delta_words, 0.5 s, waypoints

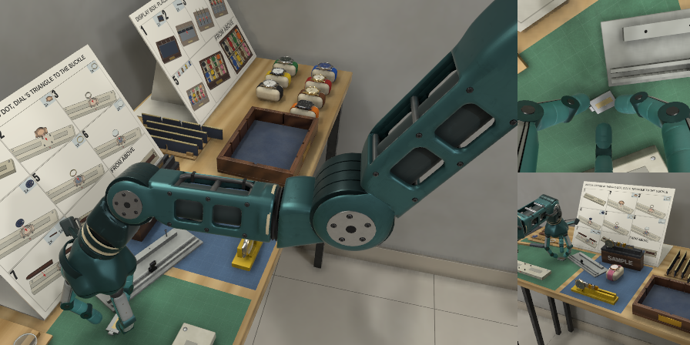R -220 634 447, 0 100 0, 98 0 20, 31, tips 0 -26 151, 19 11 151, -20 11 151. Base. Camera 665, 0 63 78, 100 0 0

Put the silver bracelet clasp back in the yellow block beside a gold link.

R left 1 down 12 open 7t500498501i504503501m496502501
